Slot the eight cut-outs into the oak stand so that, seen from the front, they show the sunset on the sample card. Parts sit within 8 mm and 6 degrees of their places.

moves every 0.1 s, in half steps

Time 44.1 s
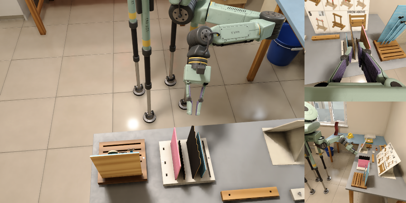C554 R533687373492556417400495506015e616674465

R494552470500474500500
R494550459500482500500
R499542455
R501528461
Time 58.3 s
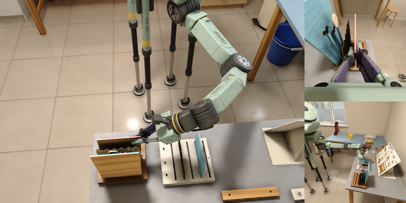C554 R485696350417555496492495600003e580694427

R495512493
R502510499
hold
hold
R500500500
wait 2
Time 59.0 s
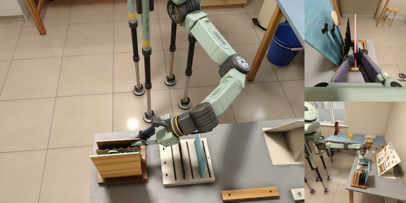C554 R485698350417555496493495600003e579694426

R502502499
R502506499
R503508501
R501508502
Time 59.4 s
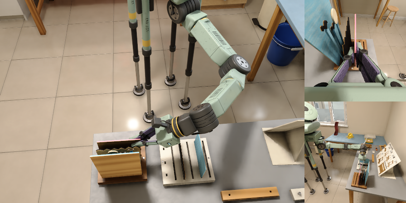C554 R485699350417555496492495600003e579695426

R503508501
R504508500
R503508501
R498510501500502496500
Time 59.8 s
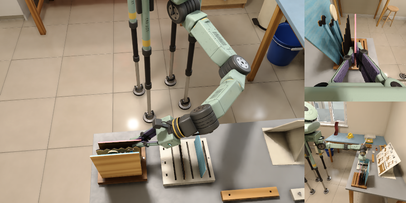C554 R486701350417555496493495600003e580696427

R496510500501502493500
R496510500
R496510500500500496500
R498508501
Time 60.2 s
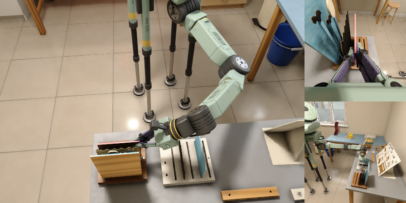C554 R485703350419558497493495600003e579695426

R498504501
hold
hold
R500502500500500500514
R500502500500500500509
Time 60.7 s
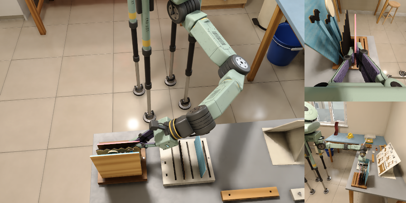C554 R484703350419559497493495600005e578695426

R500500500
hold
R506494500
R516490502
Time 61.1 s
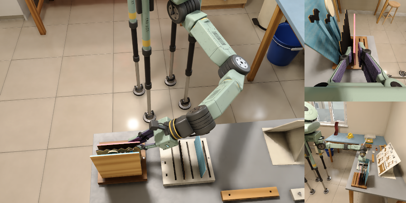C554 R485703350419559497493495600015e579695426

R534482503500494500500
R552474505500486500500
R560470508500476500500
R555472512500470500500
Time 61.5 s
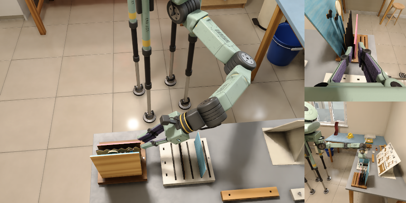C554 R494698351420559489483496599015e586694431

R540476518501466502500
R532478524501462502500
R530478531500460500500
R533480534500460500500
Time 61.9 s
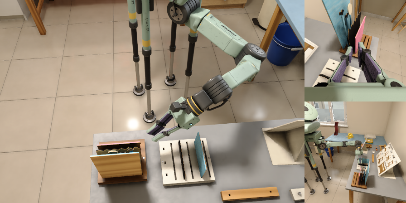C554 R502693356425558468458495590015e599693442

R538486534500462500500
R542490533501460502500e545488557
R544496532501460502500e541492557
R545502531500462500500e536492555
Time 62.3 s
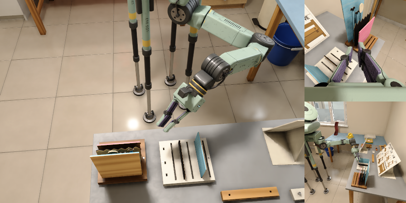C554 R510691363437558448433495575015e608690454

R550508531500460500500
R554512530500460500500
R555514527500462500500
R556516525500460500500
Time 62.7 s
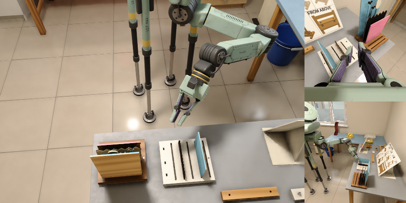C554 R521693369454557432415496553015e615689465

R556520520502458499500
R554528515502458499500
R550532510500460500500
R549534508500462500500
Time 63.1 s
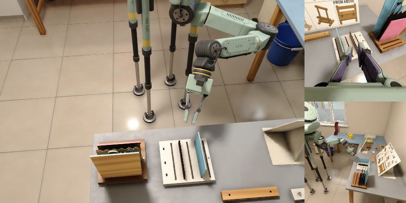C554 R533698373476557421403495526015e617692471

R543534504500462500500
R531534496502464499500
R515536483502468499500
R499538472500474500500
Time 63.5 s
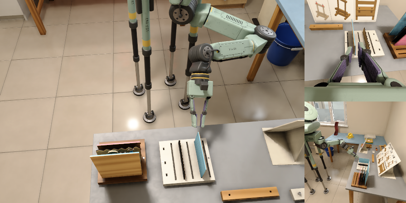C554 R539704372495557418400495503015e615695468

R494542464500482500500
R496540458
R502532462
R502520473
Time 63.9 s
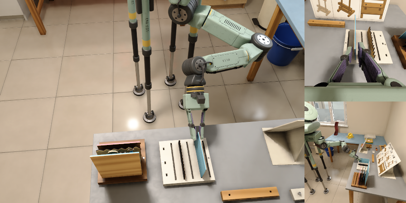C554 R539713364503557418400495492015e611699461

R500510485
R500504494
hold
hold
R500500500500500500485
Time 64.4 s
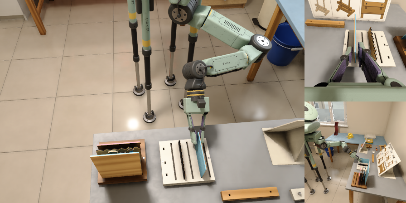C554 R539715362503557418400495493015e610700461

hold
R498498501
hold
hold
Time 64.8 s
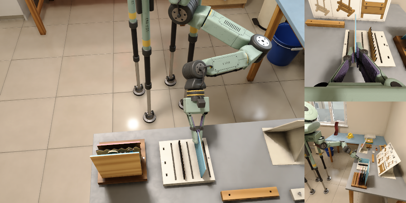C554 R539715362503558418400495493003e610700461

hold
hold
hold
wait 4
R499486498
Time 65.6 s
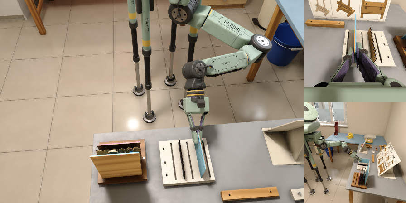C554 R539714362503558418400495493003e610699461

R502468499
R502446499
R503432501e504458488
R499436507499508498500e508460499
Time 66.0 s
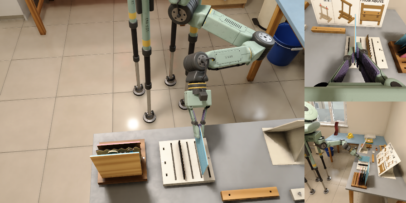C554 R539703362503558418400495493003e611694458

R491450515497516499500e512474514
R484464520498524501500
R479472522498530501500
R472480527500534500500
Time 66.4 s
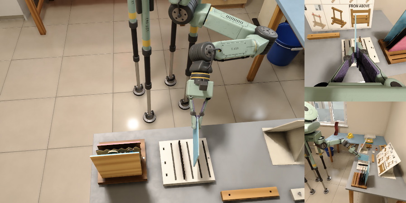C554 R536696366490557418400495509003e613690463

R467488531500538500500
R461492531498540501500
R458496530498540501500
R453502528498540501500
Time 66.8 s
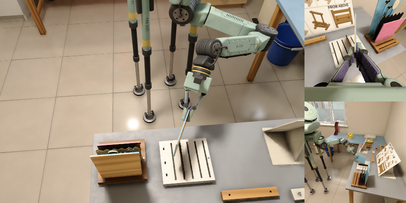C554 R527694373466556425408496539003e616691469

R450504525499540503500
R448506521501540502500
R445508519500540500500
R442510511498540501500
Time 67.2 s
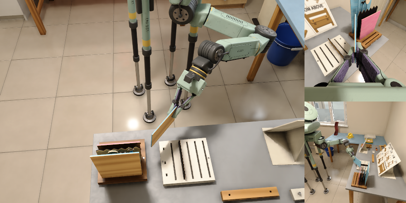C554 R516695377445556437423496564003e615694469

R440512501499540503500
R435516490501540502500
R435520479500540500500
R436522470498540501500
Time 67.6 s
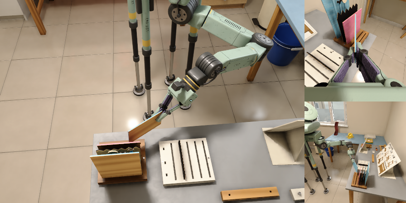C554 R502699375429555456445495583003e610696459

R436522461498540501500
R440520455498540501500
R445520451498538501500
R454520452498536501500
